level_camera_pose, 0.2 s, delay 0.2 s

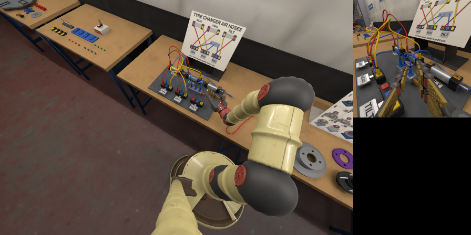R 235 728 542, -34 25 91, 94 -1 35, 23. Base. Camera 855, 0 91 42, 100 0 0
R559682386466525591594499535023 B500500500

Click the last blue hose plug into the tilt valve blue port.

R582672386453558566582500558025
